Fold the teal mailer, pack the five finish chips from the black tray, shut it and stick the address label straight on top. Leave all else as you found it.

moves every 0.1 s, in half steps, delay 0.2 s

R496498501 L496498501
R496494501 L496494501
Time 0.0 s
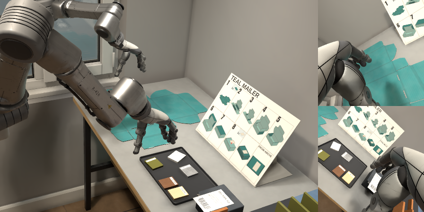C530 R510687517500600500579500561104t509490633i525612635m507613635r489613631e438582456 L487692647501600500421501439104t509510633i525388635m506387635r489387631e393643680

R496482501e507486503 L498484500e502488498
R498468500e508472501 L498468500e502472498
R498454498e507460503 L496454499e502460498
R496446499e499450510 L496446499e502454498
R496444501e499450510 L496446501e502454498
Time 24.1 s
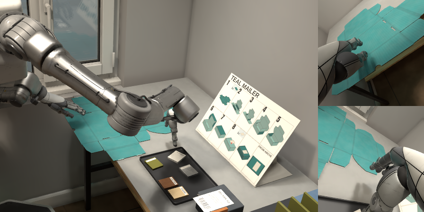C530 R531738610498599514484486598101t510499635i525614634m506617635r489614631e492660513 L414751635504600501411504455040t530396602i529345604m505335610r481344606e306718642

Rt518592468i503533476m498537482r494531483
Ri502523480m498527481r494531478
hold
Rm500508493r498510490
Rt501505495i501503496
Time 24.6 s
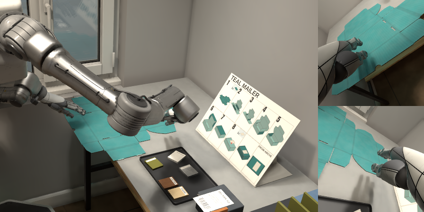C530 R531738610498599514484486598043t529599606i528653608m504663612r481655607e492660513 L414751635504600501411504455039t530396601i529345604m505335610r481344606e306718642

R507510505500496500500t501505495i500501498r500501499 L495510497
R528540514500486500500 L490540487
R544566526500478500500i500501498 L486564484
R549576531500476500500i500501498 L488570486500498500500
R540578529500480500500i500501498 L491562491e492498501
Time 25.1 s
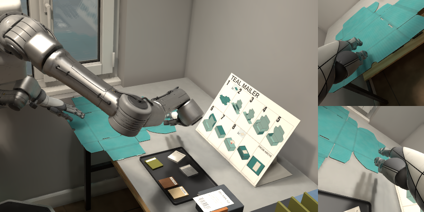C530 R537746612497599514476486596038t530604601i528651609m505666610r481657605e493667523 L413758633504600501411504455039t530395601i529345604m505335610r481344606e304717641

R521580517500488498500i500501498 L491554493e497500507
R503570508i501504496 L493540497
R498538500 L496522499
R492512513500500500500 L498508500498500500500m500503503
R476506546507500503500i500503496 Lm500503504
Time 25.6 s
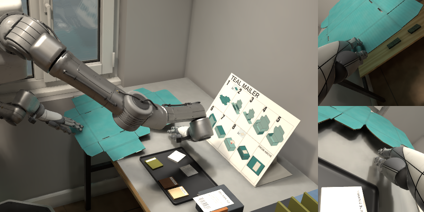C530 R542764616495599514466485593038t530605601i529652609m505666610r481657605e493677545 L412770631504600502411505454040t530395601i529345604m505332608r481344606e302716641

R458512577515500504500i500503496
R452514588517502504500e486526544
R458512575515502504500 L498496500m500504505
R478504542508500503500 L498482500
R492500513i501504495 L507468505
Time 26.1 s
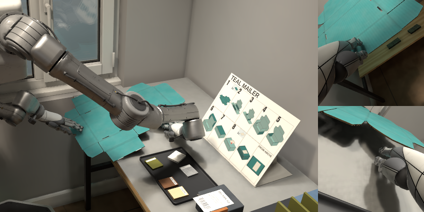C530 R533767634491597524468474591039t530605601i529653607m505666610r481657605e490682554 L412770631505600501411505454040t530395601i529345604m505333609r481344606e302716641

Ri500499501 L526456514m500502502
Ri500501498 L552456525498500502500m500499499
Ri500501498 L580466539497500505500m500498497e590526519
Rm500498502 L589484544e601526528
L572506534498500502500e581516531
